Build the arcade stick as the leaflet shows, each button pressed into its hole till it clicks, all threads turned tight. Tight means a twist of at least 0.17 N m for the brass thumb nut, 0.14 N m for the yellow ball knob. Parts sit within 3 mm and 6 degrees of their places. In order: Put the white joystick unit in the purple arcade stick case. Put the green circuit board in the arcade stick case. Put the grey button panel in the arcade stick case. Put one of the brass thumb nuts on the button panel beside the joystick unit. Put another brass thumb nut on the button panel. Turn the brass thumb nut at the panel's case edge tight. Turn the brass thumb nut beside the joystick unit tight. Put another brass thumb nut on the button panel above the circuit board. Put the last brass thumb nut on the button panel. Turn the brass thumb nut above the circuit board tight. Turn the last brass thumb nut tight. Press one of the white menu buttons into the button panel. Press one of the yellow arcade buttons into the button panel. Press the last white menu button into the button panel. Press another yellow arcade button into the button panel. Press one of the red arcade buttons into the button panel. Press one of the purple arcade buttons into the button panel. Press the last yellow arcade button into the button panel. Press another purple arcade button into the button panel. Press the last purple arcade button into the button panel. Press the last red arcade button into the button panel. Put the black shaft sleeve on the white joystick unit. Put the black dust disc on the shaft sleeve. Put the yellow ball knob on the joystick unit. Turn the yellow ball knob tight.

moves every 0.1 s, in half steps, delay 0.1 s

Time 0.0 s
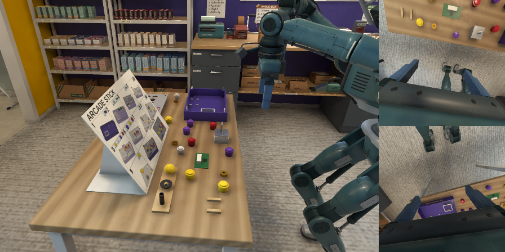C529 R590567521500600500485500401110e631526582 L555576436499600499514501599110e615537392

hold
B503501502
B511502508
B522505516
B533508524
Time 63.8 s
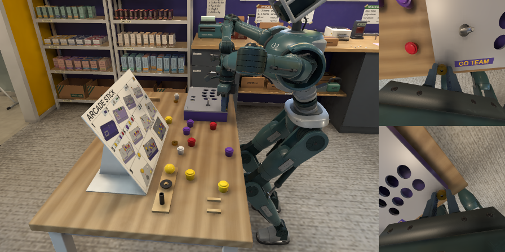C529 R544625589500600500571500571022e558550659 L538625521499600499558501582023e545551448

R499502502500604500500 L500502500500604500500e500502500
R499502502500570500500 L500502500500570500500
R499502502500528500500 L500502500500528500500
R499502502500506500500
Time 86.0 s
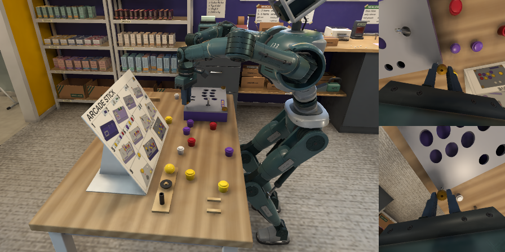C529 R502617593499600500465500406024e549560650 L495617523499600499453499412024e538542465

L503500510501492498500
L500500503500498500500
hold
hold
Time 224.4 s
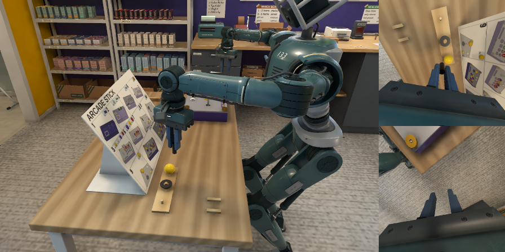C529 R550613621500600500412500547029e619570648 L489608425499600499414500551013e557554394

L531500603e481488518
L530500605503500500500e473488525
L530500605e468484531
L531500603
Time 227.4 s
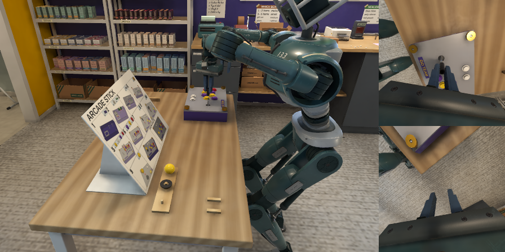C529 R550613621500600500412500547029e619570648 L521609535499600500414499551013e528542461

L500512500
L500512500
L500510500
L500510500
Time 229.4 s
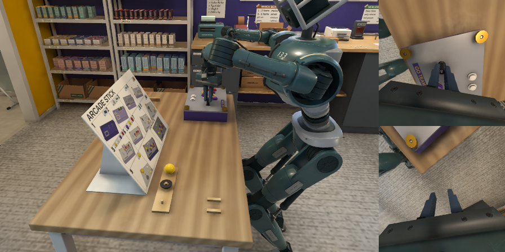C529 R550613621500600500412500547029e619570648 L520621535500600499414500551013e526548462

L500512500
L500510500
L500508500
hold
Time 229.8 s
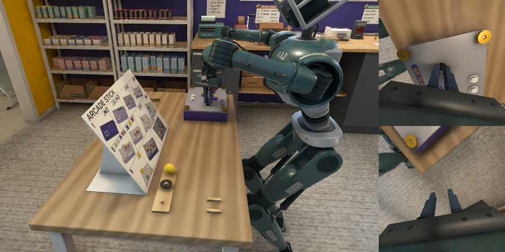C529 R550613621500600500412500547029e619570648 L520623535500600499414500551013e526549462

hold
L498502499500500500511
L498500499
L498498499
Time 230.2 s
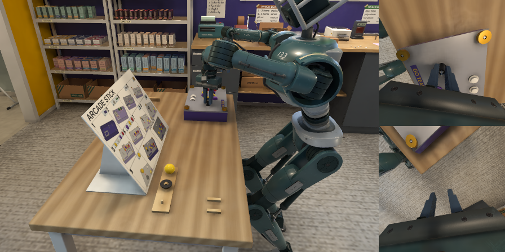C529 R550613621500600500412500547029e619570648 L520624535499600499414500551024e526549462

hold
hold
hold
L500480500
L497460495
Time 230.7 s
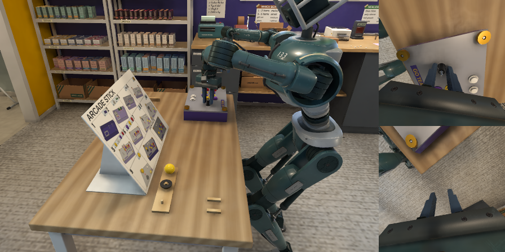C529 R550613621500600500412500547029e619570648 L520623535499600499414500551024e526548462

L489452471
L483460441500500500526
L474476416e509480421
L470492402
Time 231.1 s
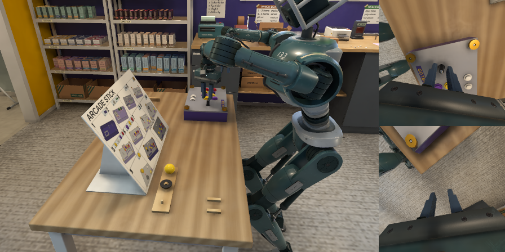C529 R550613621500600500412500547029e619570648 L518614526499600499414500551029e528544450

L468498398
L469500397
L469500397
L469502397
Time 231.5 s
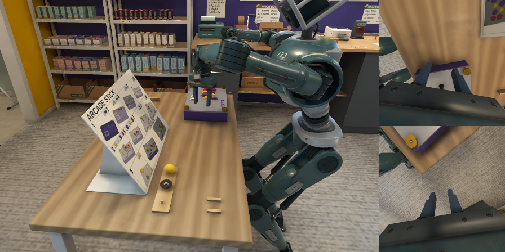C529 R550613621500600500412500547029e619570648 L511613507499600500414499551050e530544435

L466502397e532508424
L466502397
L468500398
L469500397
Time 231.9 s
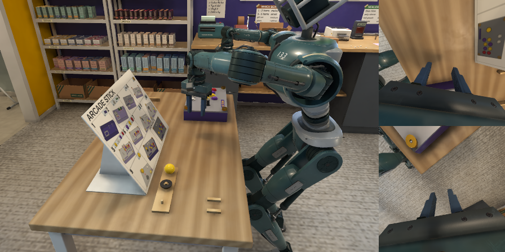C529 R550613621500600500412500547029e619570648 L504613482500600500414500551050e539548414

L468500396
L468500396e540512450
L468502398e536512457
L468500398e535512462
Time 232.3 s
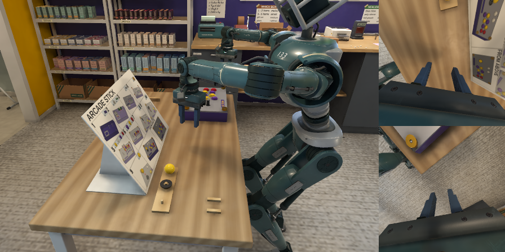C529 R550613621500600500412500547029e619570648 L497613459500600500414500551050e548551402

L469502397
L466500397
L468504398
L468508398
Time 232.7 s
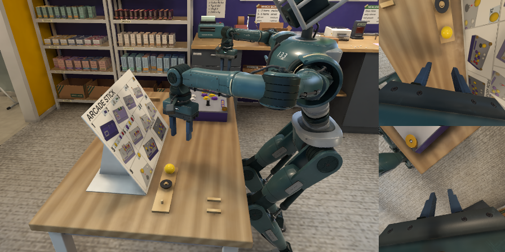C529 R550613621500600500412500547029e619570648 L490613437500600500414500551050e554555396

L468516398
L468524401
L474538413e500512497
L479550430
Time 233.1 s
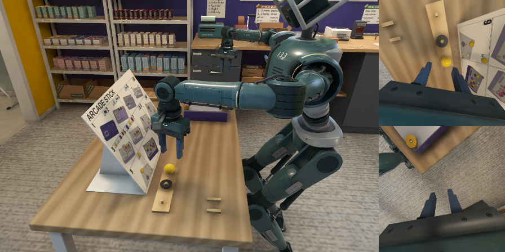C529 R550613621500600500412500547029e619570648 L483617416500600500414500551050e555558394

L487550459
L494542482
L497524495
L500512497
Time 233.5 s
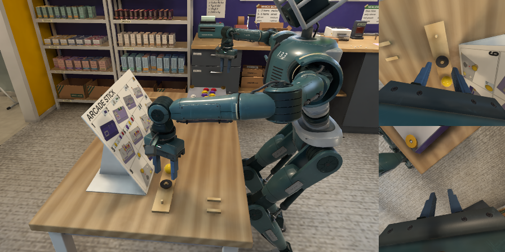C529 R550613621500600500412500547029e619570648 L481627408500600500414500551050e554561394

L500504500
hold
hold
hold
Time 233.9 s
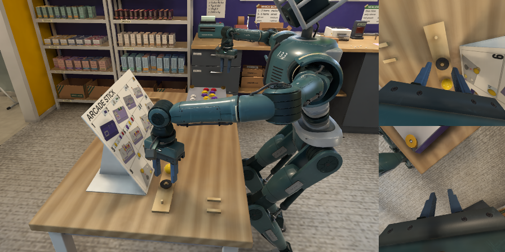C529 R550613621500600500412500547029e619570648 L481628408500600499414500551050e554562394

hold
L499514502
L499530502
L500536500
L500532500
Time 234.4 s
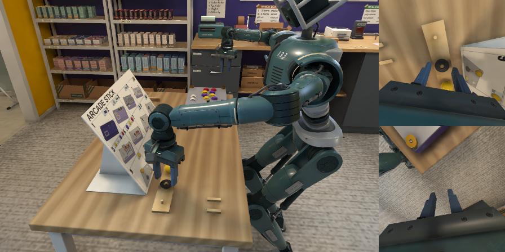C529 R550613621500600500412500547029e619570648 L480633408500600500414500551050e553563395

L500520500
L500506500
hold
L500500500500500500481
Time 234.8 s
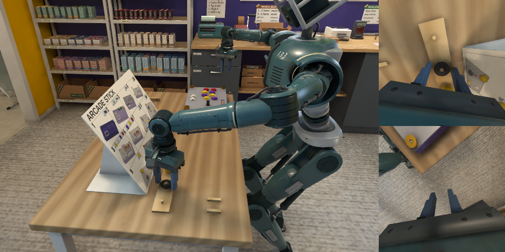C529 R550613621500600500412500547029e619570648 L480636408500600500414500551050e553564395

L500500500
hold
hold
hold
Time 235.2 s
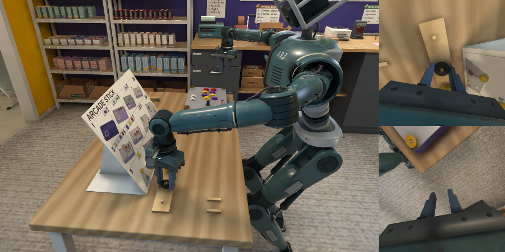C529 R550613621500600500412500547029e619570648 L480636408500600500414500551035e553564395

hold
L500500500500500500494
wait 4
L500482500
L500460503
L503438515503500500500
L509428530505500497500
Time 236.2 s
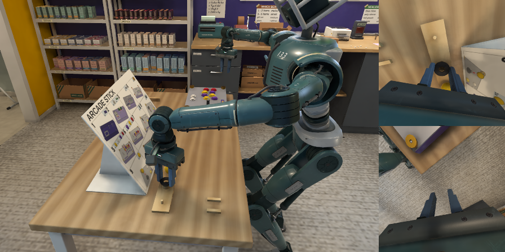C529 R550613621500600500412500547029e619570648 L481630408500600500414500551035e554562394

L517432556505500497500e503470502
L524444580505500497500
L528460593504500495500
L532474599505500497500
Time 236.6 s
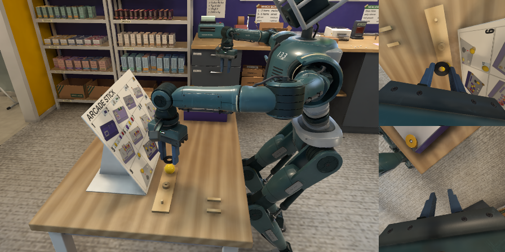C529 R550613621500600500412500547029e619571648 L485616422502600503414500551035e555557395

L530488600504500498500
L532494602504500498500
L532498604505500497500e477484523
L531498603
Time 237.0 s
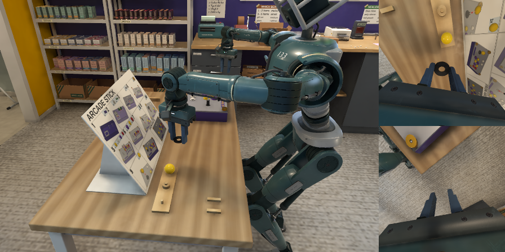C529 R550613621500600500412500547029e619570648 L492614444503600506414500551035e551554398

L532498602504500498500
L532500602505500497500
L532500602505500497500
L532500602504500498500e467486542
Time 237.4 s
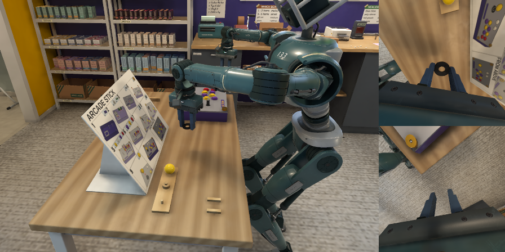C529 R550613621500600500412500547029e619570648 L498614463505600508414500550035e546552403

L532498602504500498500e465482551
L531498603504500498500e464484556
L531500603505500497500e464490558
L532500602e466492562
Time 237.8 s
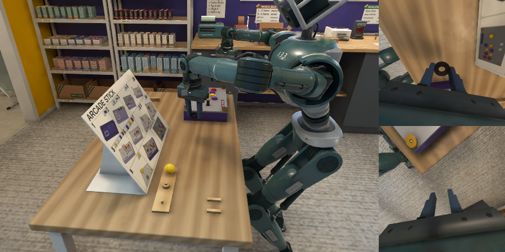C529 R550613621500600500412500547029e619570648 L505614488507599511414500550035e536549418

L532500602504500498500e468492566
L532498602506500499500e472492572
L530500600507500498500e475494574
L530500600
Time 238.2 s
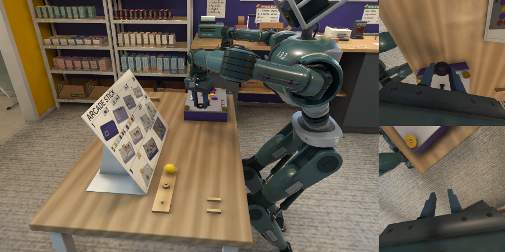C529 R550613621500600500412500547029e619571648 L512614510508599514414500550035e530547433

L530500600504500498500
L528500593504500498500
L521504570
L514506547503500500500
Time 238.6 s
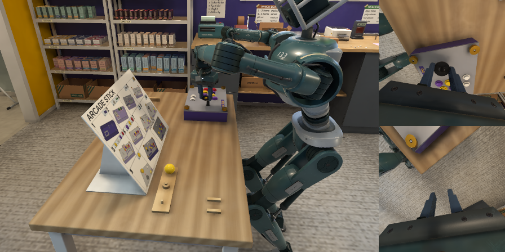C529 R550613621500600500412500547029e619570648 L519614531510598516414500551035e526547449

L507506523
L503502510
L500500503
hold
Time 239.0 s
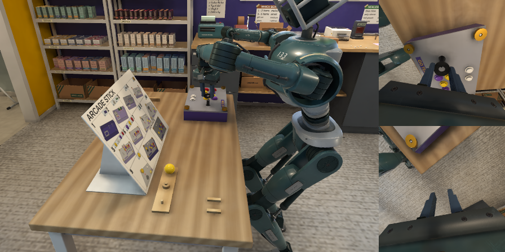C529 R550613621500600500412500547029e619570648 L520615535510598517414500550035e526548452

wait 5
L500502500
L501506498
L501510498
L500510497
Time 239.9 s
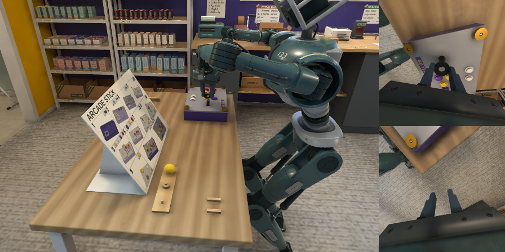C529 R550613621500600500412500547029e619570648 L520616535510598517414500550035e526549452

L500510500
L500510500
L500512500
L500512500
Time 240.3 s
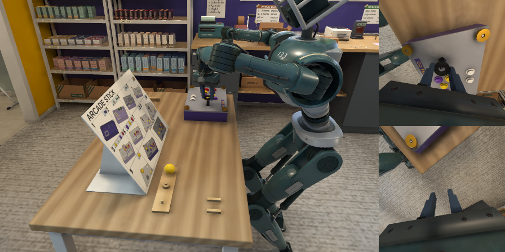C529 R550613621500600500412500547029e619570648 L520618535510598517414500550035e526550452

L500510500
L500506500
L502504501
hold
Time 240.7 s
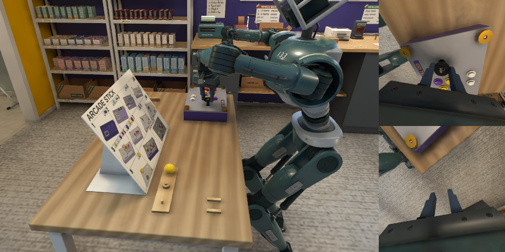C529 R550613621500600500412500547029e619570648 L520620535510598517414500550035e525550452

L502502501
L500502503
L500504503
L500506500496500502500
